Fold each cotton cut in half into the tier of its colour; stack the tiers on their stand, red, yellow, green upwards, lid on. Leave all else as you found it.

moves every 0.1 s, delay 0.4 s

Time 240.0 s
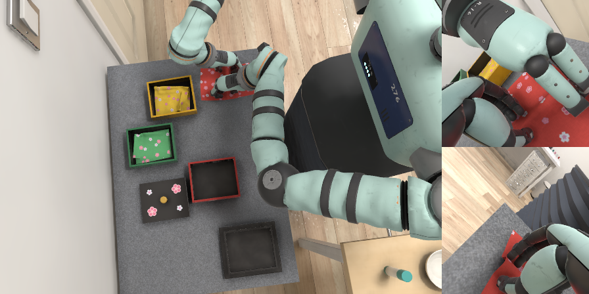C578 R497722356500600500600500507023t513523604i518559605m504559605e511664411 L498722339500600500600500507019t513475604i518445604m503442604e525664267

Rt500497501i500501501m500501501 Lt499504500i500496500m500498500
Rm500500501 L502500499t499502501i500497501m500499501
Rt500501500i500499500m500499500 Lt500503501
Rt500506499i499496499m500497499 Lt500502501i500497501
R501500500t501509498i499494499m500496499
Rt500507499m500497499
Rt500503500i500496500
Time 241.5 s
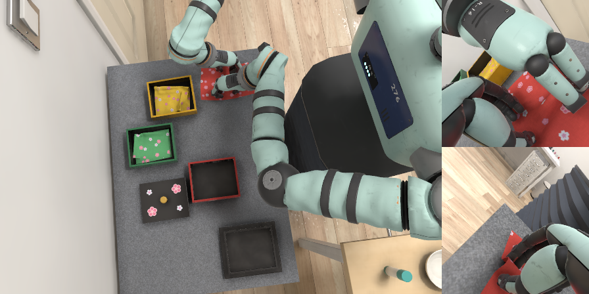C578 R497722356500600500600500507018t513525604i517556605m504556605e511664411 L498722339500600500600500507026t513480604i518441605m503442605e525664267

R500498499501500498500t500495500i500504500m500504500 L503498499500500502500t500504500i499497500m500495500
R500499500501500498500t500497500i500502500m500502500 L503499499500500502500t501500500i499500500m500499500
Rt500495500i500504500m500505500 L503499500t500504500i500496500m500496500
R501498499500500499500 Lt500503500
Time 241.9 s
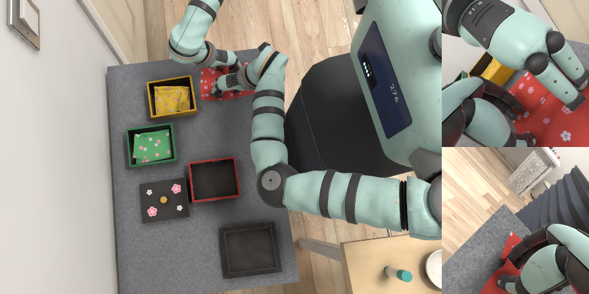C578 R497721356501600500600499507018t513524604i517555605m504555605e511664411 L498721339499600500600501506032t513483605i518438606m503439605e525664266

L502499499500500501500
hold
R501499499
hold
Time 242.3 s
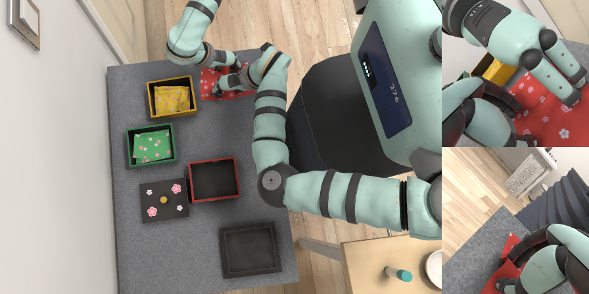C578 R497721356503600501600497507027t513520604i518559605m504559605e510663411 L499721339497600500600503506038t513486605i518435606m503435606e525665267

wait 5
R501499499 L501499500
R502501499 L500501500
R502502499 L500502499
R502502499 L501501499
R501502500 L501502499
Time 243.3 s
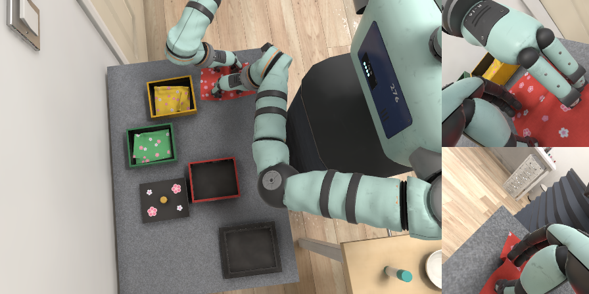C578 R497721356504600501600496507029t513519604i518560605m504560605e510663410 L499721339496600500600504506040t513487605i518434606m503435606e525665266

R501502500
R501501500 L500501499
Rt500500501 Lt500501500
hold
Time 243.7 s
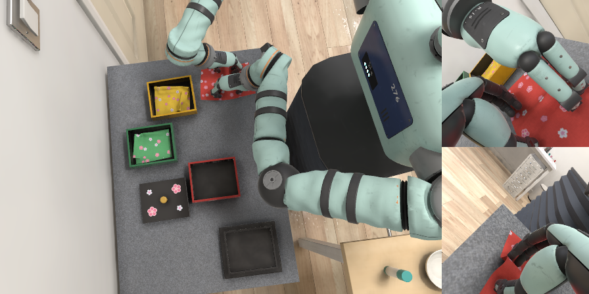C578 R497722356503600501600497507029t513519604i518560605m504560605e510664410 L499722339496600500600504506040t513487605i518434606m503435606e525665267

hold
hold
hold
Rt499499501
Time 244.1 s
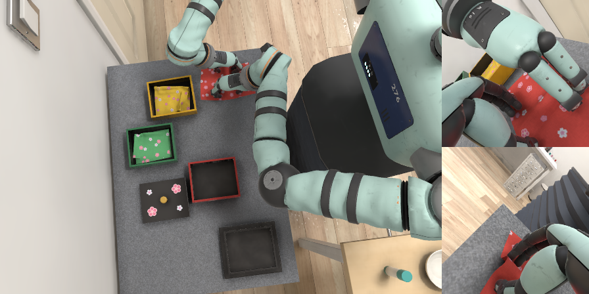C578 R497722356503600501600497507028t513519604i518560605m504560605e510664410 L499722339497600500600503506040t512487604i518434606m503435606e525665267

hold
R501501499
R501501499
Rt499498500 Lt500499500i500502500m500501500
R501501500 Lt501495499i500504499m500502499
Rt499498499 Lt501491499i499507499m500504499
Lt501490499
R501500499 L500501499t501489499i500505500m500503500
R501500499 Lt501486498i500506499m500504499
R500499500500500500500 L500499499500500500500
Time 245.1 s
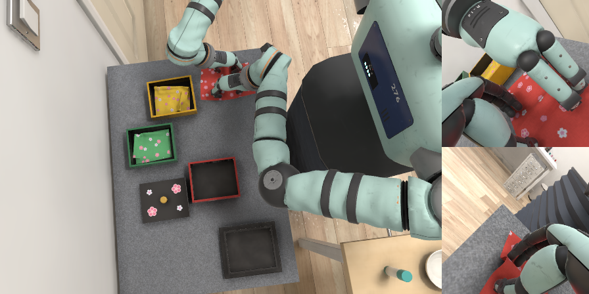C578 R497722356503600501600497507028t513519605i518560605m504560605e510664410 L499722339497600500600503506038t512487604i518437605m503436605e525665267

Lt501488498i500505499m500504500
Lt501493499i500504499m500504500
Lt500496499m500504500
Lt500496500i500503500m500504500
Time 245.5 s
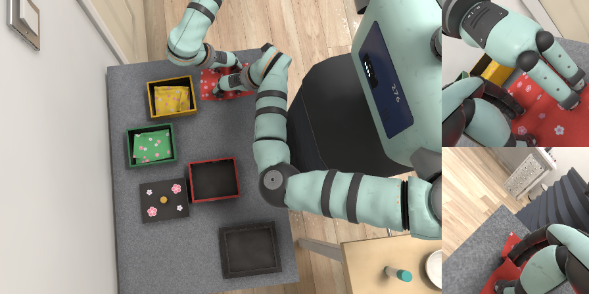C578 R497722356503600501600497507029t513518604i518560605m504560605e510664410 L499722339497600500600503506025t513480604i518444604m503440604e525665267

Rt500498501
R501498499 L501496500t500502501i500499501m500500501
L501495500t499509502i500494501m500496501
R501498499 L501495499t499512502i500491501m500494501
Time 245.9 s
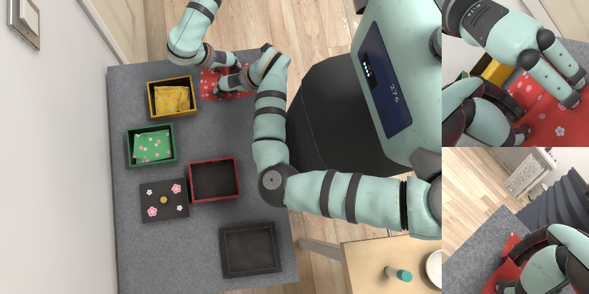C578 R497722356503600501600497507029t512519604i518560605m504560605e510664410 L499722339497600500600503506011t514470602i517448603m503445604e525665267

R501497499t501500500 L501496499i500494501m500496500
R502497500t500501500 Lt500508501i500494501m500495500
R503498500500500501500 L500499500i500497500m500498500
L499499499t500506500i500495500m500495500
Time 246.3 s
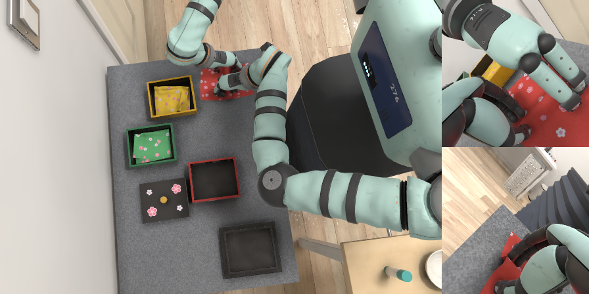C578 R497721356503600501600497507030t512518605i518560605m504560605e510664410 L499721339497600500600503506015t513473603i517446604m503444605e525665267

R502498500500500501500 L499498499501499499500t500502500i500498500m500498500
R502499500 Lt500505500i500495500m500495500
L500499499500500500500i500497500m500497500
L501500499t500503500
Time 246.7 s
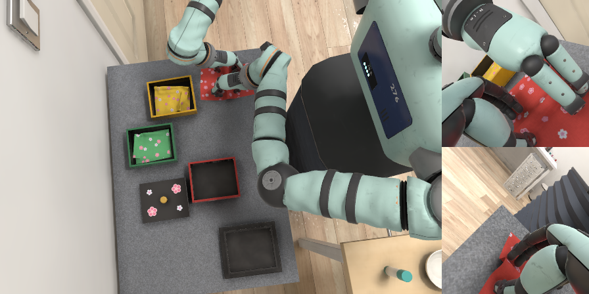C578 R497721356502600500600498507029t513518605i518560605m504560605e510663411 L498721339497600500600503506030t513482605i518439605m503439605e525664267

hold
hold
hold
R500499500 L501500500
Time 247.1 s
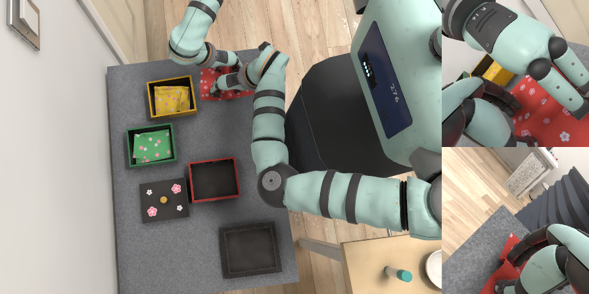C578 R498721356502600500600498507029t513518605i518560605m504560605e511664411 L498721339498600500600502507039t513486605i518435605m503435605e525664266

R500501500 L501503500
R500501499 L500503499
R500501499 L500502499
hold
hold
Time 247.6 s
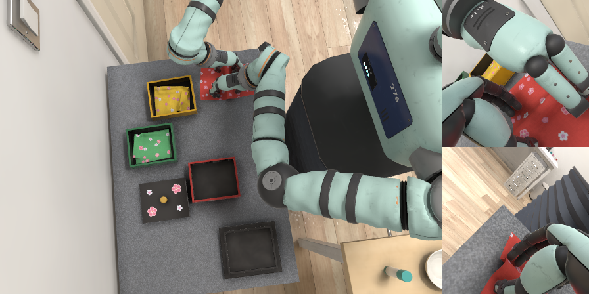C578 R497721356502600500600498507029t513518605i518560605m504560605e511664411 L498721339498600500600502507040t513487604i518435605m503434605e525665267

R501501500
Rt500499500
L501501499
hold
hold
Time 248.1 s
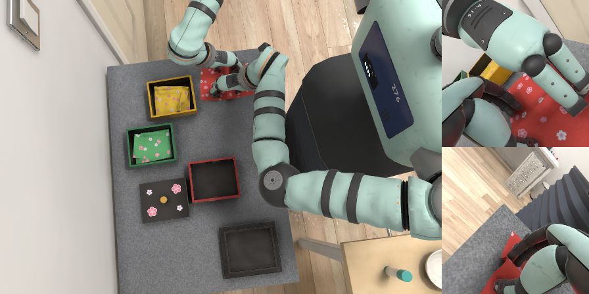C578 R497722356501600500600499507028t513519605i518560605m504560605e511664411 L498722339498600500600502506040t512487604i518435605m503434605e525665267

Rt500499500
R501501499500500500500 L500501499500500500500
R501501499500500501500
R501501500
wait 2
L501501499
Ri500501500
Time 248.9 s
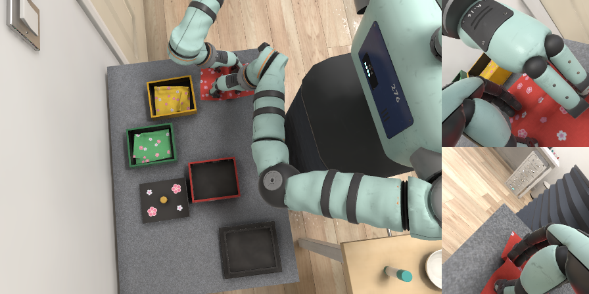C578 R497722356500600500600500507029t513519604i518560605m504560605e511664411 L498722339499600500600501506040t512487604i518435605m503434605e525665267

Lt501500501
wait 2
Ri501501500 Lt501500500
Rm499500501 L500502499500500500500
L500501499
hold
Rt500499500 Lt500498500i500501500
L501501499t500494499i500504500m500502500
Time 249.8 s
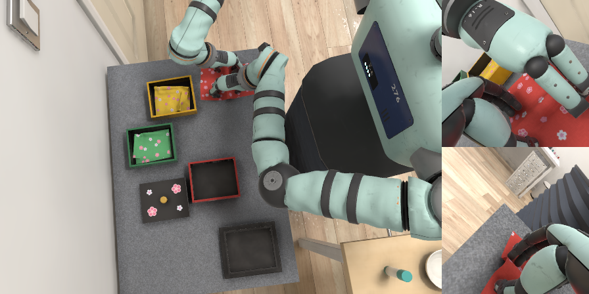C578 R497722356500600500600500507029t513519604i518560605m504560605e511664411 L498722339499600500600501506040t513487605i518435605m503434605e525665267

Ri499500500 Lt501489498i500507499m500503499
Lt501487498i500507499m500504499
Lt501487498i500508499m500506499
Lt500492499
Lt500494499i500508499m500504500
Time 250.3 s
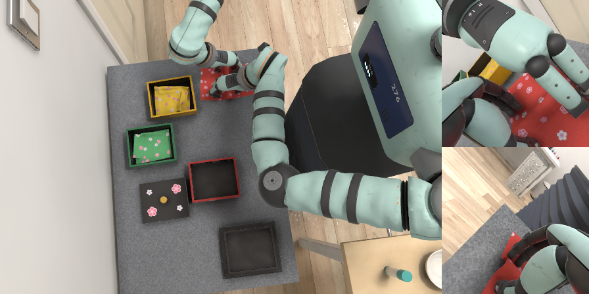C578 R497722356501600500600499507029t512518604i518561605m503560605e511664411 L498722339499600500600501506039t513487605i518436605m503434605e525665267

Rt500499501m500500501 L502501499t499509502i500500501m500500501
hold
R501499499 L501499499500500500500i500498501
L500499499
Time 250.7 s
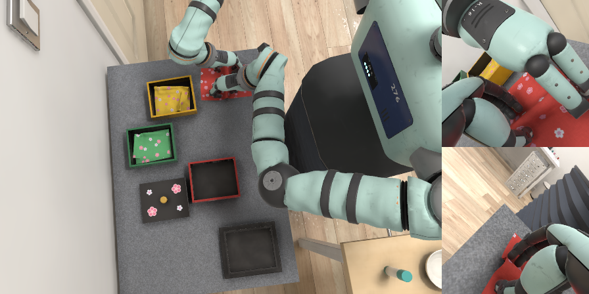C578 R497722356501600500600499507029t512519604i517561605m503560605e511664411 L497722339499600500600501506021t514473603i518440605m503440604e525665267

Lt500504500
Lt500504500i500498500
Rm501500500 Lt500504501
hold
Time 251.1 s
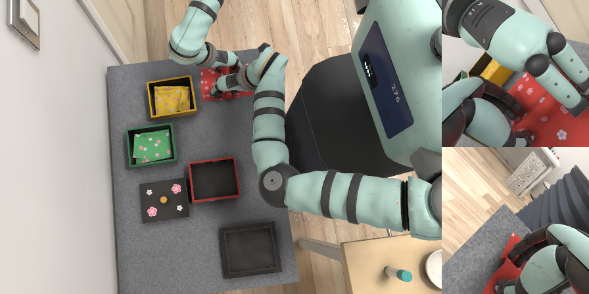C578 R497722356501600500600499507029t512518605i517561605m503560606e511664411 L497722339498600500600502506027t513479604i518440606m503440605e525665266

Rt501499499m500501499 Li500498500
Li500500499
L501500500i500501500
L501500500500500499500
R501500500
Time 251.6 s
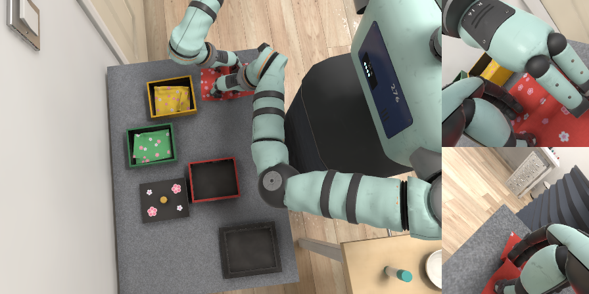C578 R497722356500600500600500507029t513519605i517561605m504560606e511664411 L497722339499600500600501506030t513482605i518439606m503440605e525665266

Rt500505500i500497500m500499500 L501500499500500499500t500502500
Rt500509499i500494499m500497500 L502501499
R501501500t500510499 L504501500
Ri500494499m500497500 L506501500t500501500i500501500
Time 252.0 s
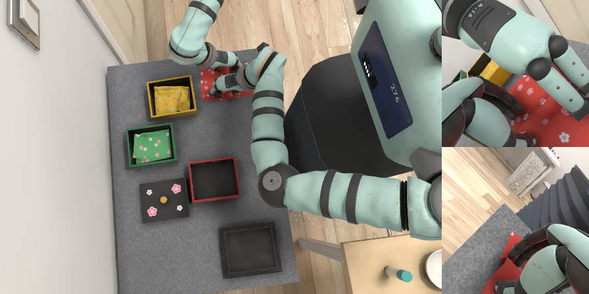C578 R497722356500600500600499507030t513518604i517561605m503561605e511664411 L497722339500600500600500506030t513482605i518439605m503440605e525665267

Rt500504500i500497500 L506501500t499500500
R500500500t500501500 L505501500t500499499i500505499
Rt500499500 L506501500t500497499i500504499
Rt500498500i500501500m500497500 Lt501493499i500506499m500501500
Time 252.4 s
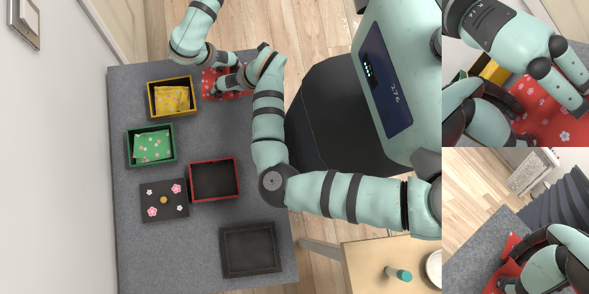C578 R497722356500600500600500507021t513524604i517556604m503559605e511664411 L498722339500600500600500506032t513483605i518437606m503440605e525665267

Lt501490499i500508499m500503500
Rt500497500 L503500499500500500500t501488498i500510498m500504499
R500501500t500498501
Rt500498501i500501501m500498500 L502501500500500500500t500496499i500506499m500503499
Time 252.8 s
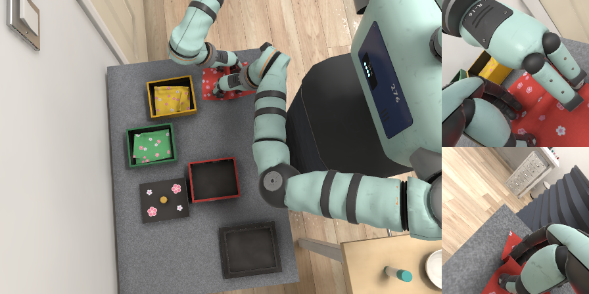C578 R497722356501600500600499507018t513526603i517555605m503559605e511664411 L499722339500600500600500506031t513482604i518436605m503440605e525666267

L501500500t500501500i500501500m500502500
Lt499504501i500499501m500501501
Lt499505502i500498501
Lt499505502i500498501
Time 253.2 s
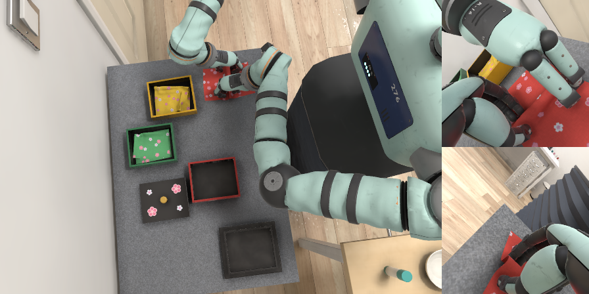C578 R497722356501600500600499507020t513524604i517555605m503559605e511664411 L500722339499600500600501507013t514470602i518445604m503443604e526666266

Lt500501500i500500501m500502500
R500500499i501500500m500499500 Lt500501500
Rt500499500 Lt500496499i500503500m500503500
Rt500505499i500496499m500498500 L502501499t501493499i500504499m500504500
Rt501510497i500493498m500497499 L503500499t501490497i500506498m500504499
R501500500t501512497i499491498m500496499 L503500500t501491498i499507498m500504499
L503500500i499507498m500504499
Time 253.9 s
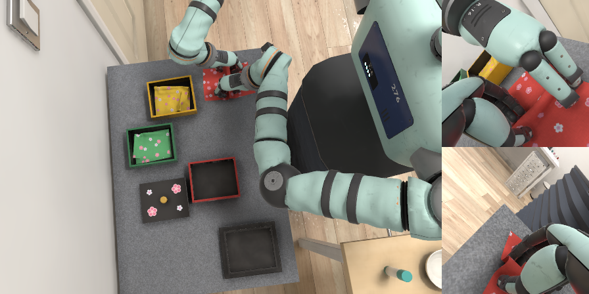C578 R497722356501600500600499507020t513525604i517556605m503558605e511664411 L500722339499600500600501506016t513474603i518445605m503444605e526666267

Rm500496499 L503500500
Rt500503499i500497499m500496499 Lt500497499
R501500499t500503499 L502500499i500503500m500503500
Ri500497499m500497500
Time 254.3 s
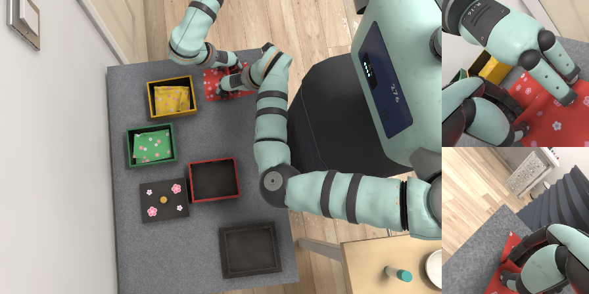C578 R497722356501600500600499507009t514532602i518550604m503557605e511664411 L500722339499600500600501506004t514465601i518450604m503448604e526666267

R501500500t500503499 Lt500497499i500504499
Rt500504499i500496499 Lt500496499i500505499m501502500
Rm500498500 Lm501502500
Lt500496499
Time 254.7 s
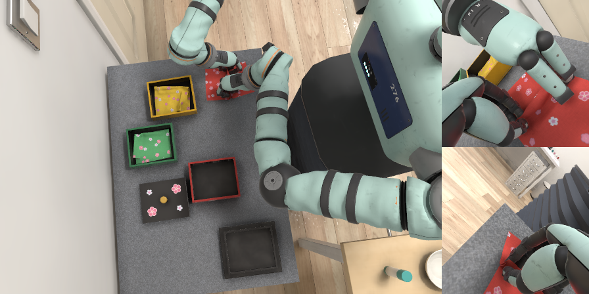C578 R497722356501600500600499507002t514536601i517547603m503553604e511664411 L501722339499600500600501506000t514463601i517451604m503451604e526666267

Ri500496499m500497500 Lt500495498i500506498m500502499
Rt501505499 L501501500500500500500
hold
Ri500495498
Rt501506498m500498500 L501500500m500501500
hold
Rm500498500
